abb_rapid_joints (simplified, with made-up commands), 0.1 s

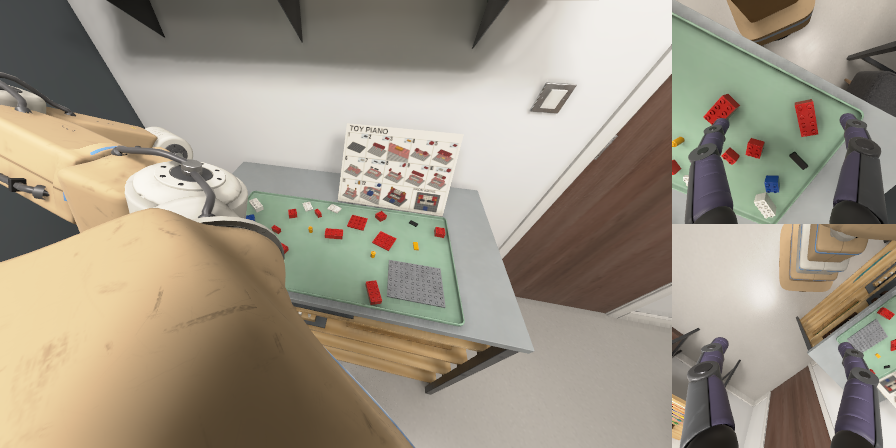R joints 150 27 -104 113 -84 54 83, 282 -200 420, 0 0 -100, 0 100 0, 126, tips 0 -74 146, 0 74 147. L joints 70 133 -107 113 -54 8 52, 10 578 93, 6 -10 -99, -96 28 -9, 126, tips 0 75 146, 0 -74 147. Torso joints 562. Base. Head 58 46. Camera 57 70 612, 37 59 -72, 84 -54 0
T_ROB_R: MoveAbsJ [150.0,26.6,-103.6,113.0,-83.6,54.1,82.9], v10, fine, tool0;
T_ROB_R: g_MoveTo 126.1;
T_ROB_R: Set_thumb [0.0,-74.4,146.1];
T_ROB_R: Set_index [0.0,73.6,146.7];
T_ROB_L: MoveAbsJ [69.7,132.7,-106.6,113.5,-54.0,7.6,52.4], v10, fine, tool0;
T_ROB_L: g_MoveTo 126.1;
T_ROB_L: Set_thumb [0.0,74.6,146.0];
T_ROB_L: Set_index [0.0,-74.1,146.5];
Set_torso [561.6];
Set_base [0.0,0.0,0.0];
Set_head [57.6,45.8];

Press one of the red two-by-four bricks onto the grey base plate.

T_ROB_R: MoveAbsJ [149.9,26.7,-103.5,113.2,-83.4,54.0,83.2], v10, fine, tool0;
T_ROB_L: MoveAbsJ [67.7,135.0,-105.9,113.6,-53.9,4.3,58.7], v200, fine, tool0;
